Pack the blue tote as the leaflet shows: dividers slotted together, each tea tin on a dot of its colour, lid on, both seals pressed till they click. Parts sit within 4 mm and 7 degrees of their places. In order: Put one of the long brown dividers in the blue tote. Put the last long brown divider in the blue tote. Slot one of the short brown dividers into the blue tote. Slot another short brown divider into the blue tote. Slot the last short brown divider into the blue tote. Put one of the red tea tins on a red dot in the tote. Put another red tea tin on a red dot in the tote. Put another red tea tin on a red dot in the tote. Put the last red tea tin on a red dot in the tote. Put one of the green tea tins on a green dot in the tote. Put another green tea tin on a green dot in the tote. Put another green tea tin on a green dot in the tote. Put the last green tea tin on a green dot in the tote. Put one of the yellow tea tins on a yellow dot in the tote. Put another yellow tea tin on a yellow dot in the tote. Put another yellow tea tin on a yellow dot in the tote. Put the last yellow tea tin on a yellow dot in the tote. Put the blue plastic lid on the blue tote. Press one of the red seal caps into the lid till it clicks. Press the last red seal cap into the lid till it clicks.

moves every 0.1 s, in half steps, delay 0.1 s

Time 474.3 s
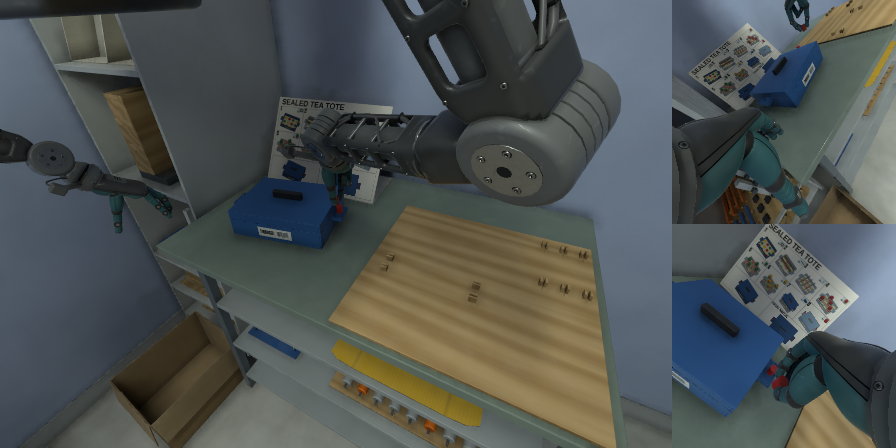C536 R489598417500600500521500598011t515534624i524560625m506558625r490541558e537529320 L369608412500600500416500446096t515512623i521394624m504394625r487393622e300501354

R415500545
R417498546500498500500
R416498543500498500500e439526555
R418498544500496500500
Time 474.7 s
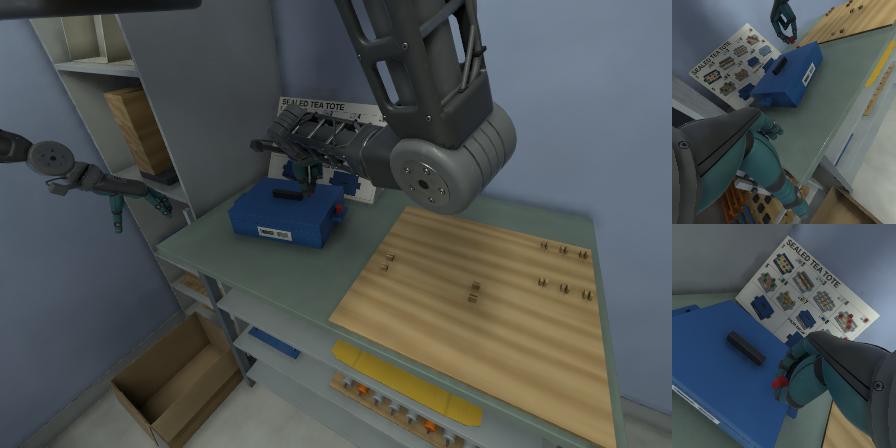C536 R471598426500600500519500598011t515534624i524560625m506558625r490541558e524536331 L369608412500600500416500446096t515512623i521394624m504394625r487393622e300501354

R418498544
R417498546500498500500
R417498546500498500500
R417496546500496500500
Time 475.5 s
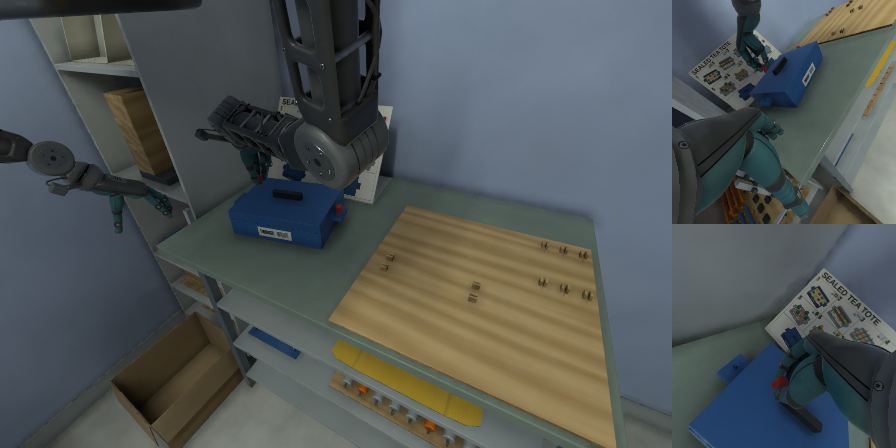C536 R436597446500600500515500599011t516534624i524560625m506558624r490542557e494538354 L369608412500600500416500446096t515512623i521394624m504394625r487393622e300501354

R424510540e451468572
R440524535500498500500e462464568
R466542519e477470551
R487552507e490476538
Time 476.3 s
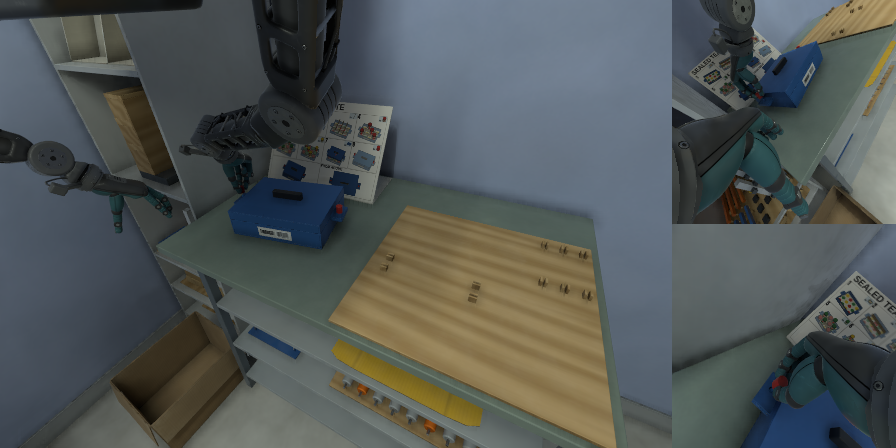C536 R422609453500600500513500599010t516534624i524560625m506558624r490542557e484529371 L369608412500600500416500446096t515512623i521394624m504394625r487393622e300501355

hold
R501502498
hold
hold
hold
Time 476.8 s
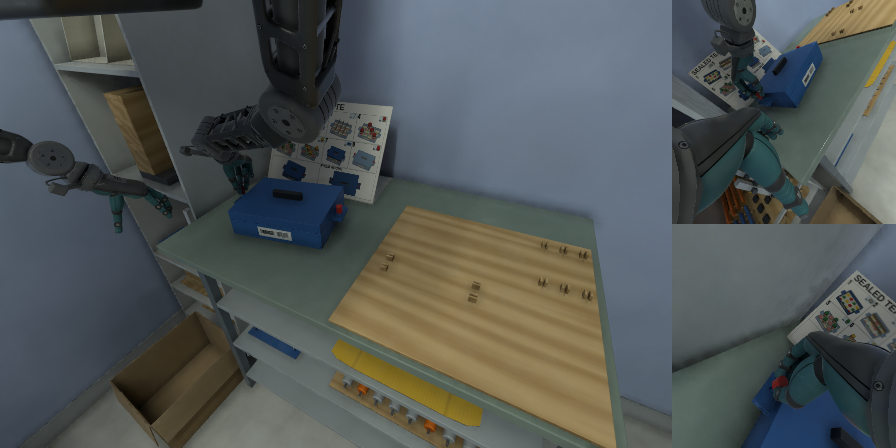C536 R423610453500600500513500599010t516534624i524560625m506558624r490542557e484529371 L369608412500600500416500446096t515512623i521394624m504394625r487393622e300500355

hold
R500502500
hold
R499500502
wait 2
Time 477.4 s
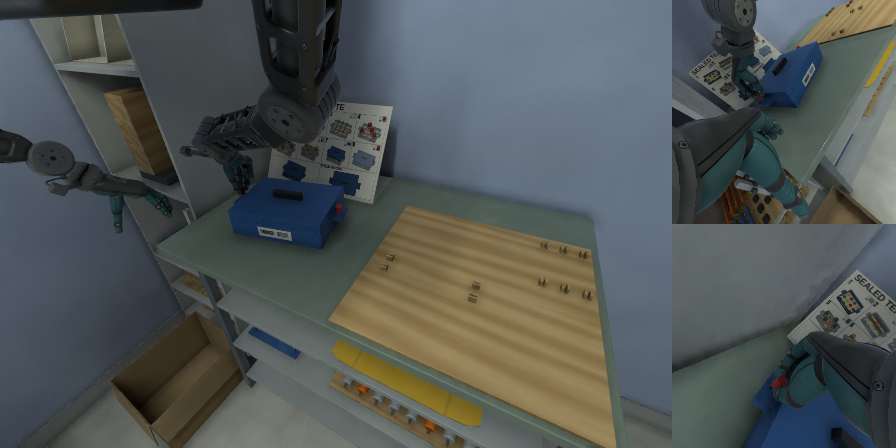C536 R423610453500600500513500599010t516534624i524560625m506558624r490542557e483529371 L369608412500600500416500446096t515512623i521394624m504394625r487393622e300500355

R499500497503500499500e504496506
R499500497504500497500
R499500497504500496500e502494510
hold
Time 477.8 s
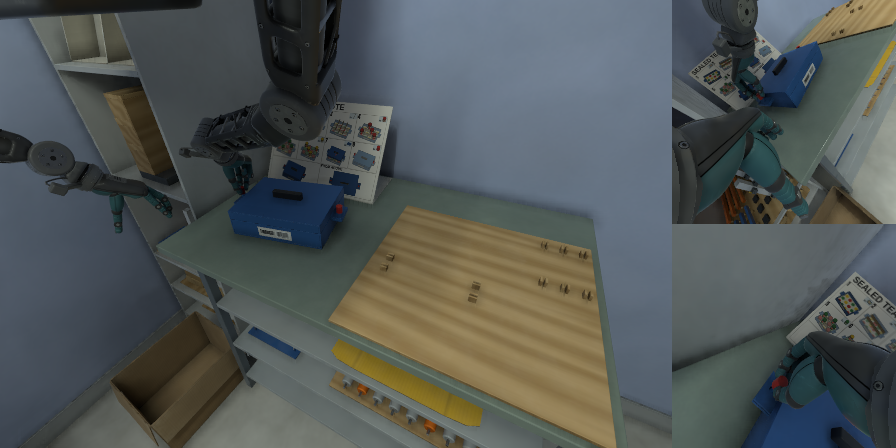C536 R422610452502600502513498599010t516534624i524560625m506558624r490542557e484528372 L369608412500600500416500446096t515512623i521394624m504394625r487393622e300500355

R499500497502500496500e502494510
R499502497
R500504500e502492510
R500504500
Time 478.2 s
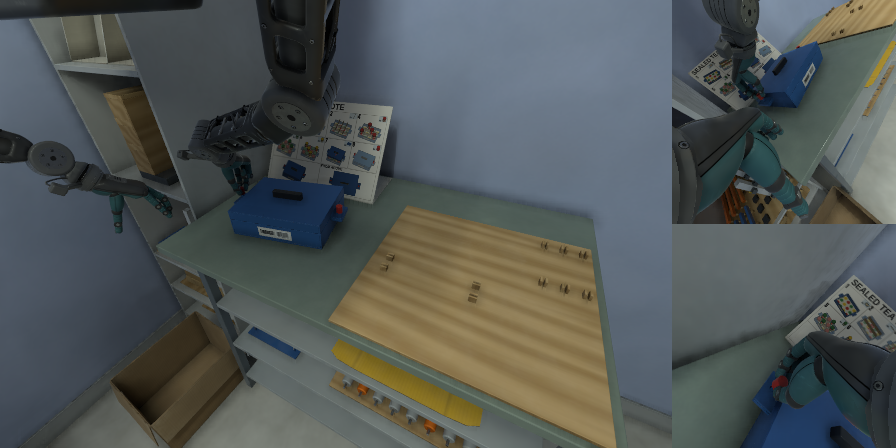C536 R422610452504600503513497599010t516534624i524560625m506558624r490542557e484527374 L369608412500600500416500446096t515512623i521394624m504394625r487393622e300500355

R502504501
R498506499500500500500
R498506499
R500506500
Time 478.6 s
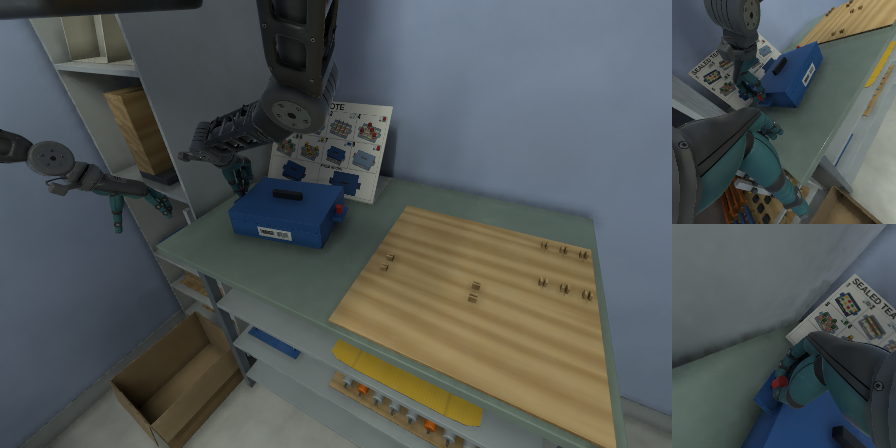C536 R422611452504600503513497599010t516534624i524560625m506558624r490542557e483527374 L369608412500600500416500446096t515512623i521394624m504394625r487393622e300500355

R500506500m500498500
hold
R500504500
hold
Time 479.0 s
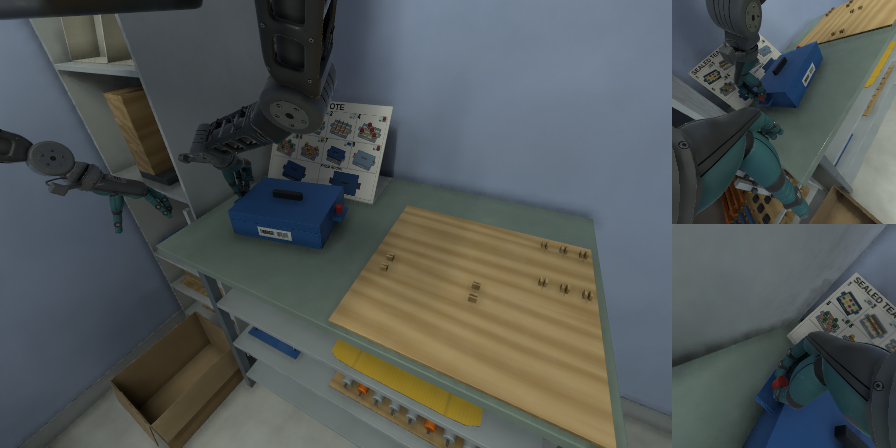C536 R422612452504600503513497599010t515534624i524560625m506558625r490542557e483527374 L369608412500600500416500446096t515512623i521394624m504394625r487393622e300500355

R500502500
hold
hold
Rt501513496i499493498m499494497r500500501
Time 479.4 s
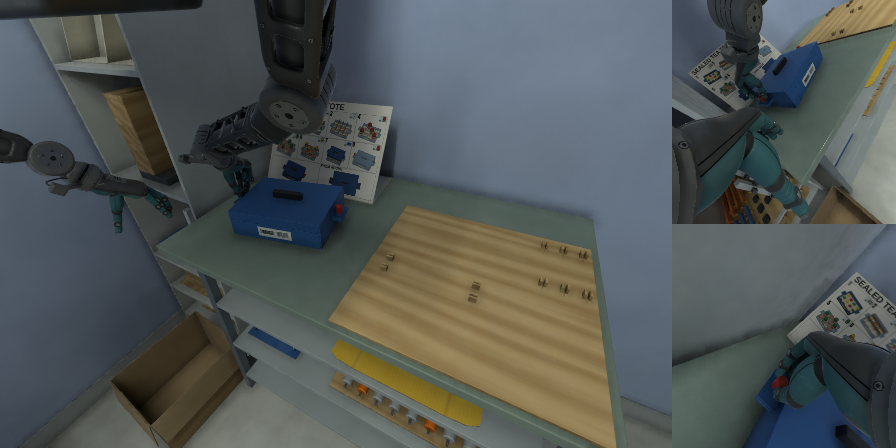C536 R422613452504600503513497599010t515534624i524560625m506558625r490542557e483527374 L369608412500600500416500446096t515512623i521394624m504394625r487393622e300500355

Rt503525491i498488496m499488494
Rt504532485i497484494m499485492
Rr500500499
Rt504529487
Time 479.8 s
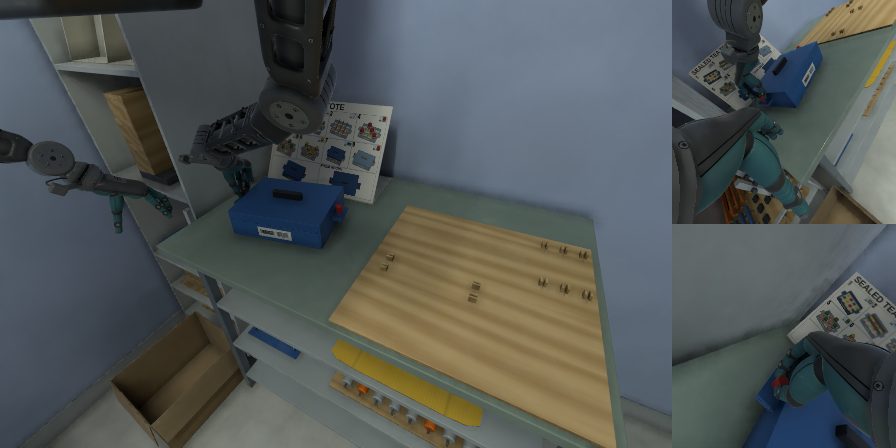C536 R422613452504600503513497599007t516537623i525560625m506557625r490542557e483527374 L369608412500600500416500446096t515512623i521394624m504394625r487393622e300500355

R499502502t503527488
R499504502t503526489i497485494m499486493r500501499
R499504502t503524490i497487495m499488494
R500504500t503522491i497488496
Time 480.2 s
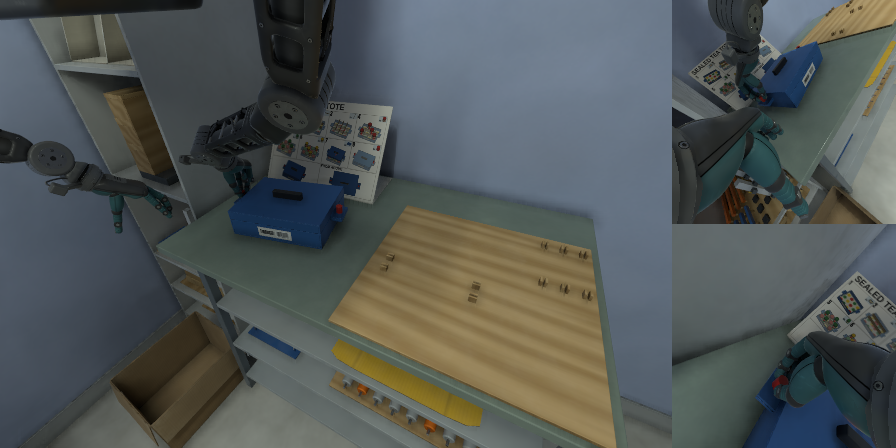C536 R422613452504600503513497599007t516536624i525559625m506557625r490543556e482527374 L369608412500600500416500446096t515512623i521394624m504394625r487393622e300500355

R500506500t503521492i497489496m500490495
R499508502t502520492
R499508502t502519493m500491496
R500508500i497491497
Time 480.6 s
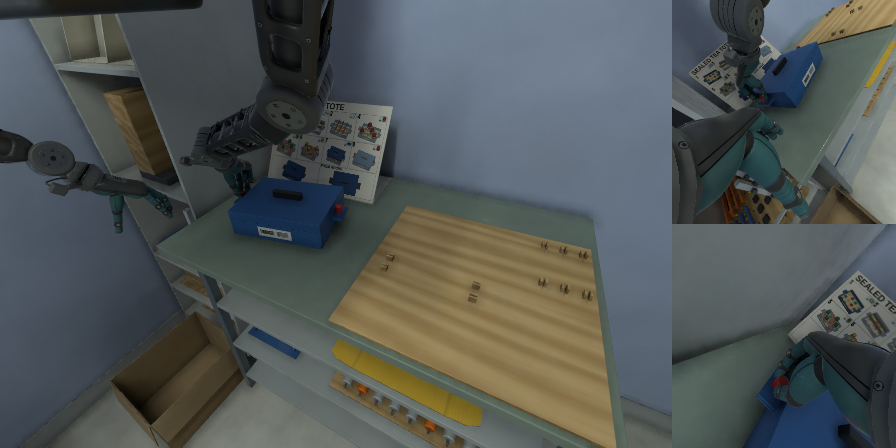C536 R422614452504600503513497599008t516535624i524559625m506557624r490543556e481527374 L369608412500600500416500446096t515512623i521394624m504394625r487393622e300500355

R498510499
R498512499t503521492i498491497
R498514499
hold
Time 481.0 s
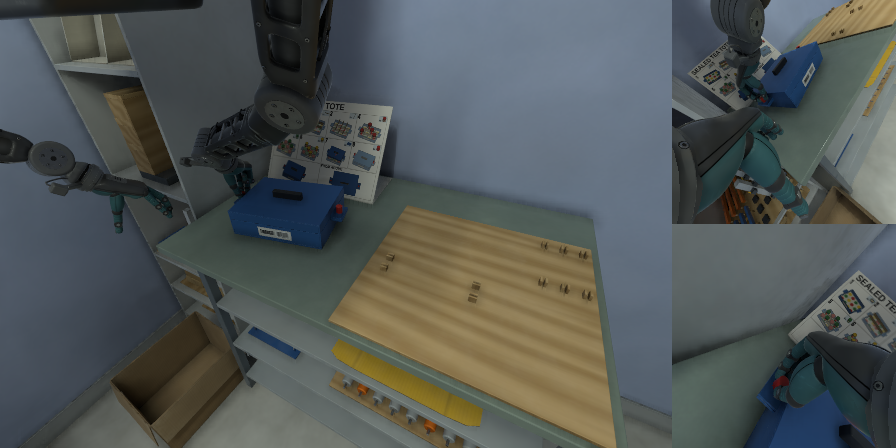C536 R422614452504600503513496599008t515535624i524558625m506556624r490543556e481527374 L370608412501600500416500446096t515512623i521394624m504394625r487393622e300500355

R498514499t503523491i498491497m499491496
hold
R499516497
R501514498t503524491
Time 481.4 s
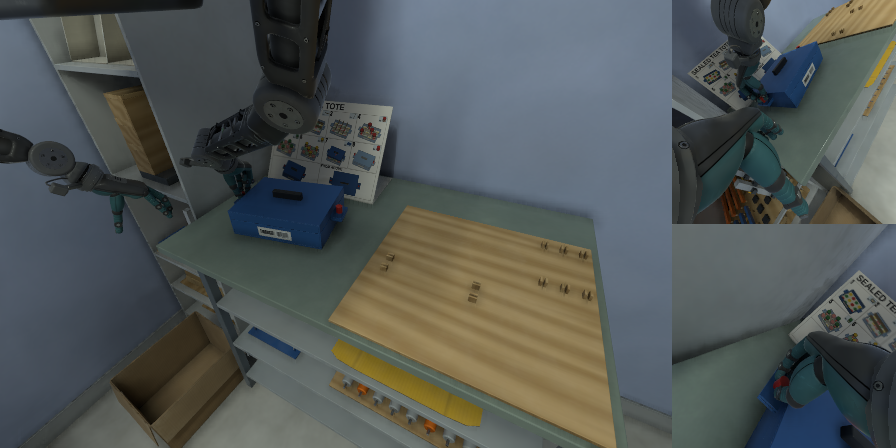C536 R422615453504600503513496599007t514535624i523557624m505556624r490543556e480527374 L369608412500600500416500446096t515512623i521394624m504394625r487393622e300501355

hold
Rm501491496
hold
hold
hold
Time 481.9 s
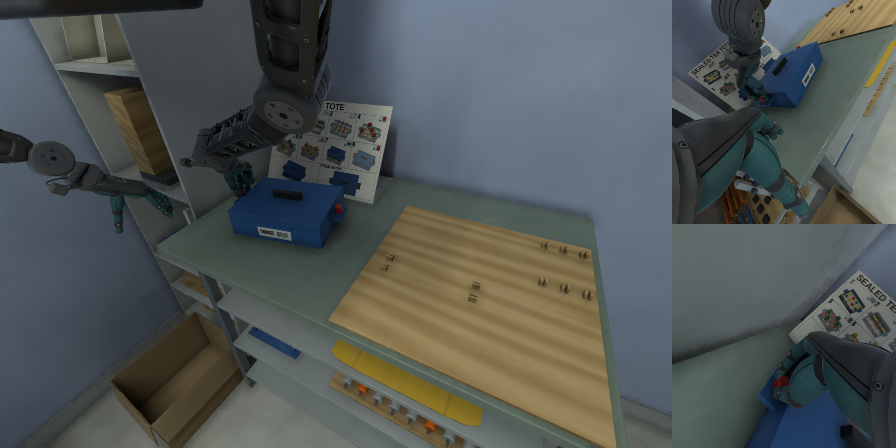C536 R422615453504600503513496599007t515534624i524557624m506556624r490543556e480527374 L370608412501600500416500446096t515512623i521394624m504394625r487393622e300501355

R499512497
R499508497
R499504497
R499502497t503522492i498492497
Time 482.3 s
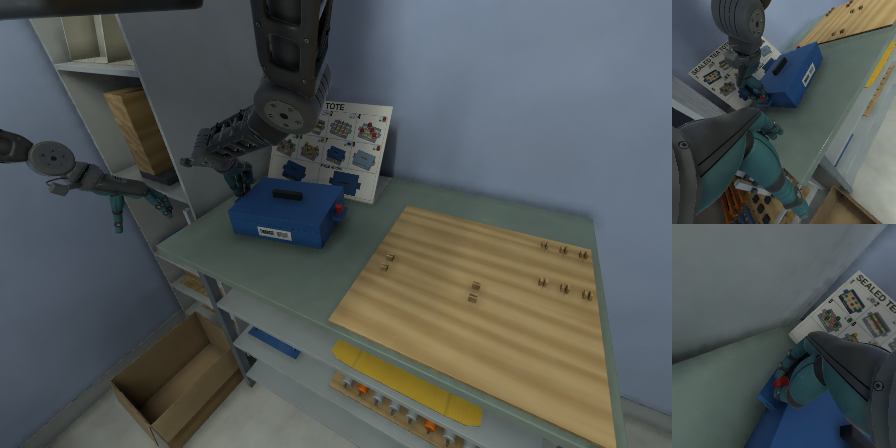C536 R422615452504600503513496599007t515535624i524558625m506557624r490543556e481527374 L369608412500600500416500446096t515512623i521394624m504394625r487393622e300501355

R498502499
Rt502520492m499491495
Rt502520493
Rt502519493
R500502500t503517494i499493497m500493496
Rt502512496i499496498m501495498
Rt502509497i499497499m501496498
Rt501507498i499498499m500497499
R498500499t501505499i499498500m500498499
R498498499t501504499i499499500r500499501
R500498500t501504499r500499502
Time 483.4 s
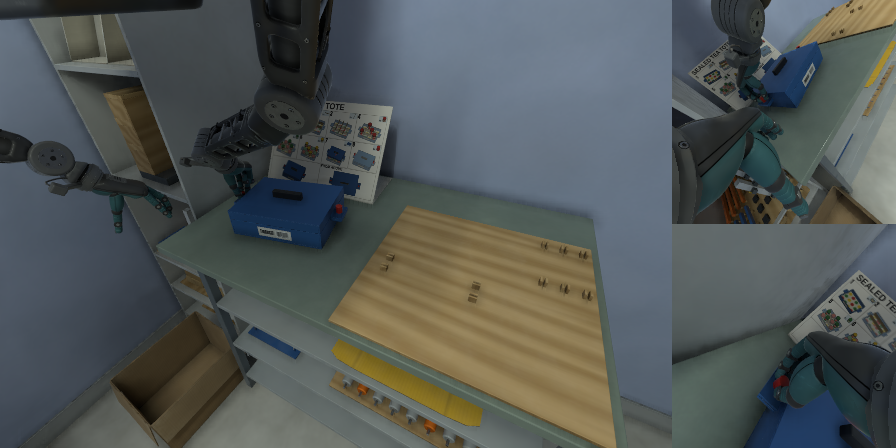C536 R422614452504600503513497599009t515534624i524559625m506558625r490543556e481527374 L369608412500600500416500446096t515512623i521394624m504394625r487393622e300500355

R500498500t501503499m500498499r500499503
R500496500r500499503
Ri500499500
R499496502t501502500r500499502
Rm500498499
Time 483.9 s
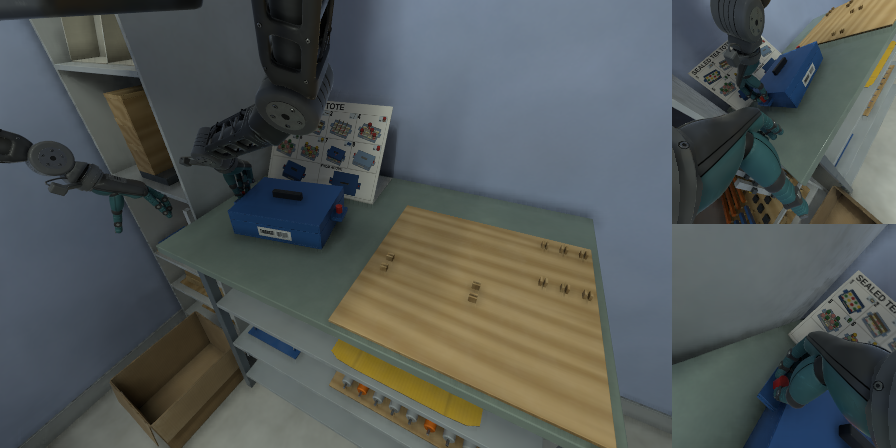C536 R422614452504600503513497599011t515533625i524560626m506558625r490541560e481527374 L369608412500600500416500446096t515512623i521394624m504394625r487393622e300500355

hold
Rr500500501
hold
Rt500502499
Rt500501500i500499500m500499500
R500500500t500499500i500501500m500501500r500500499
Rt500497500i500504500m500503500
Rt500495500i500506500m500506500
Rt500494500i500506500m500509500r500499502
Rr500499504
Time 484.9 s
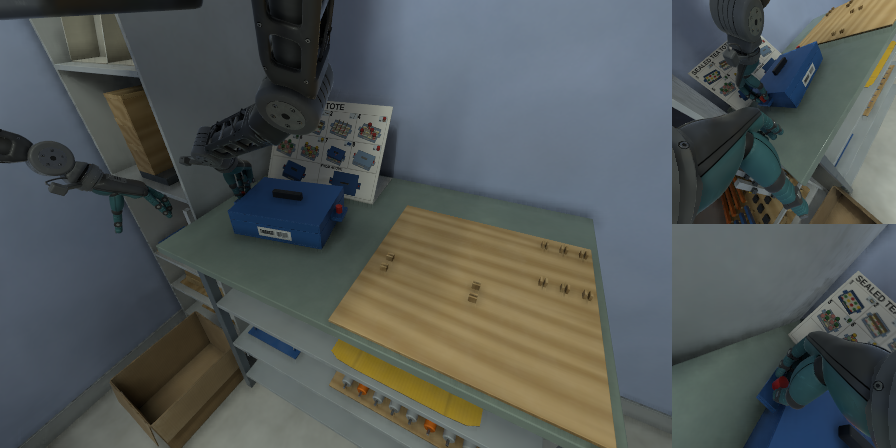C536 R422614452504600503513497599020t515529625i524565626m506563625r490541560e481527374 L369608412500600500416500446096t515512623i521394624m504394625r487393622e300500355

Rm500503500r500499504
R500500500r500500503
R500490500r500500502
R500474500
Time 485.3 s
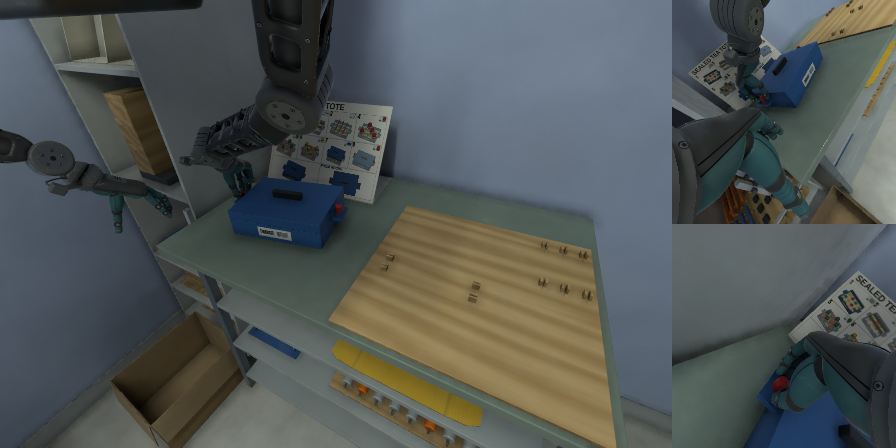C536 R422614452504600503513497599027t515526625i524568626m506568625r490540565e482527374 L369608412500600500416500446096t515512623i521394624m504394625r487393622e300500355

R502458501e530496508
R503448499t500498499i500502499m500502500
R506440492e547496510
R515438478t500495500i500505500m500505500e560490514 L500500500
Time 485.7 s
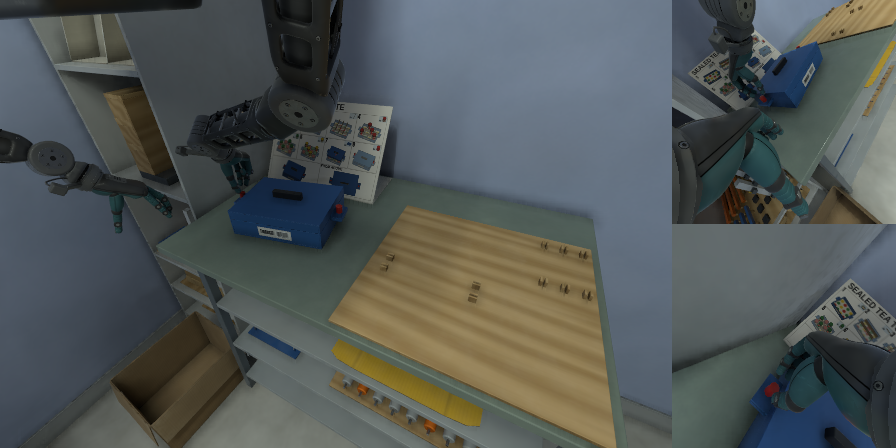C536 R423604452504600503513497599028t515525624i524568625m506568625r490540566e490526376 L369608412500600500416500446096t515512623i521394624m504394625r487393622e300500355

R531450460t500493500i500507500m500507500
R543464445497500501500e580502484
R548472435496502503500t500490500i500509500m500510500
R549472437t501495500i500505500m500505500
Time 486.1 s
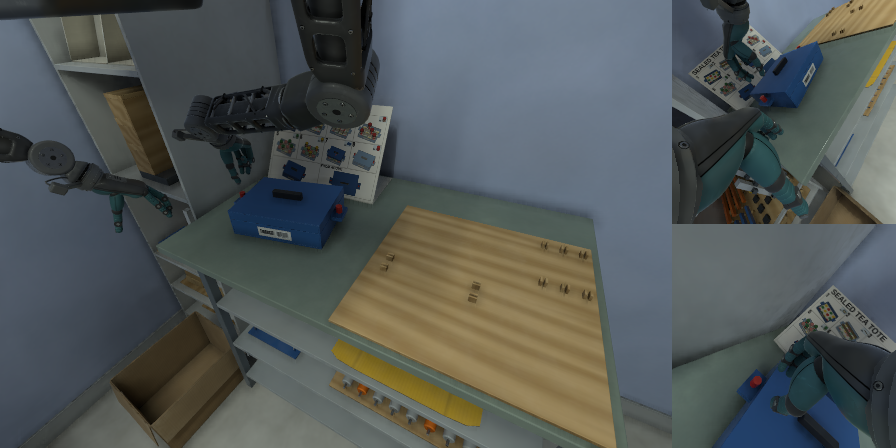C536 R428595444503600503513497599041t514519624i524575625m506575625r490540566e502526375 L369608412501600500416500446096t515512623i521394624m504394625r487393622e299500355

R549472437497500501500t501488500i500511500m500511500
R547472436496500503500t500496500i500504500m500504500e569496469
R546474438t500487500i500512500m500512500
R544476444t500496500i500504500m500504500
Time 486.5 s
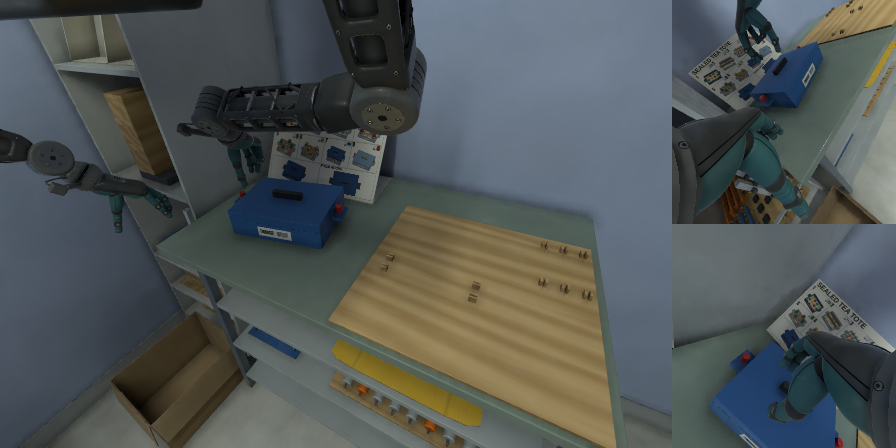C536 R440588429501600501513499599061t515509624i524585625m506585625r490540566e521526366 L369608412501600500416500446096t515512623i521394624m504394625r487393622e299500355

R537478452497500501500t500489500i500511500m500511500
R531482460t500495500i500504500m500504500
R524486470t500492500i500508500m500508500
R515492478
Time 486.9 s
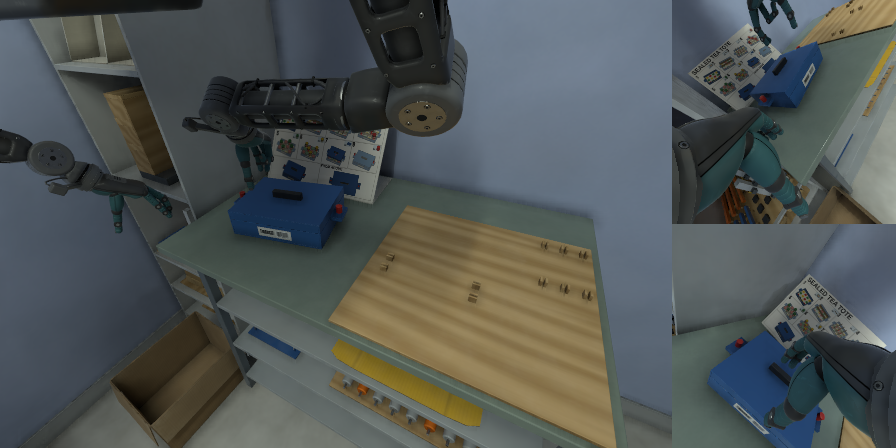C536 R448583419500600500514500599082t515498624i524595625m506595625r490540566e530525360 L369608412501600500416501446096t515512623i521394624m504394625r487393622e299500355

R508496488e510494498
Rt500499500
hold
R497500501499502502500
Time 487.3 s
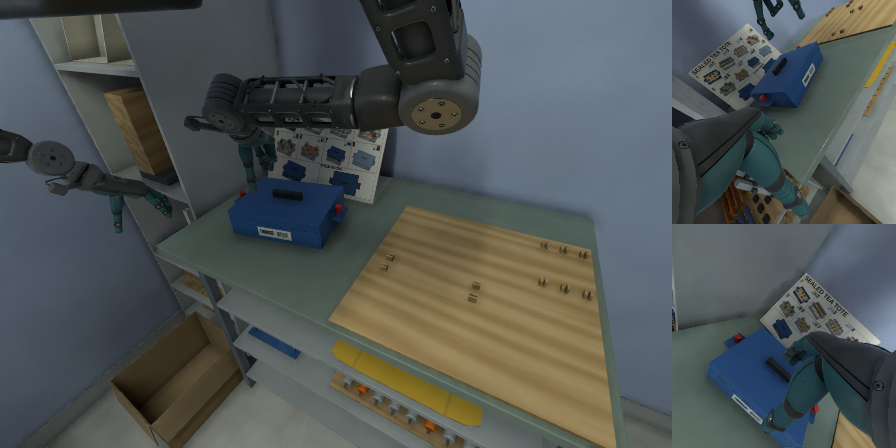C536 R449582417501600500514500599090t515495624i524599625m506599625r490540566e531524360 L369608412500600500416500446096t515512623i521394624m504394625r487393622e300500355

hold
R500500500500500500500
hold
hold
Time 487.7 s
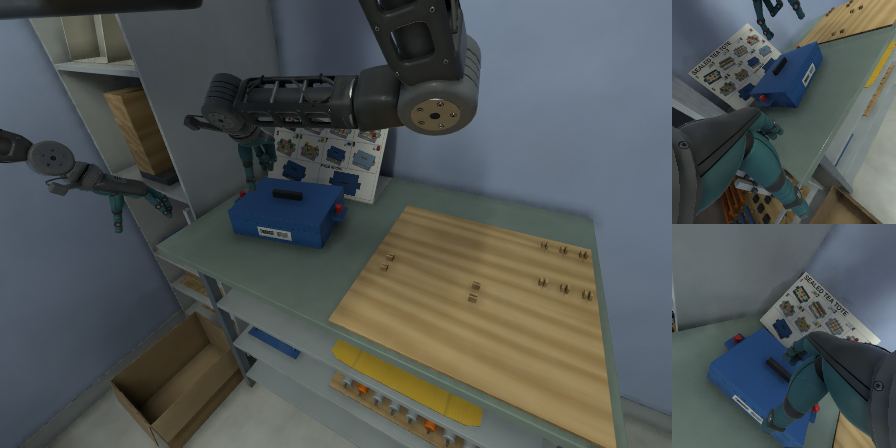C536 R449582417500600500514500599090t515494624i524599625m506599625r490540566e531524360 L369608412500600500416500446096t515512623i521394624m504394625r487393622e300500355

hold
hold
hold
hold
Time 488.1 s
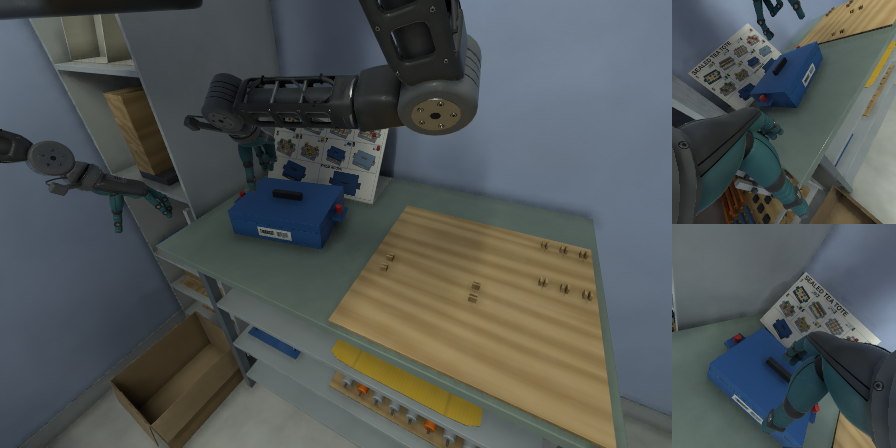C536 R449582417500600500514500599090t515494624i524599625m506599625r490540566e531524360 L369608412500600500416500446096t515512623i521394624m504394625r487393622e300500355

hold
hold
hold
hold
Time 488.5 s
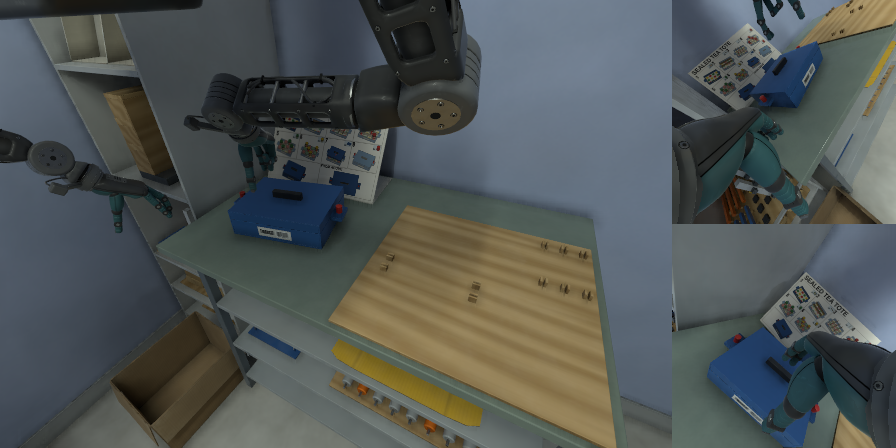C536 R449582417500600500514500599090t515494624i524599625m506599625r490540566e531524360 L369608412500600500416500446096t515512623i521394624m504394625r487393622e300500355

done
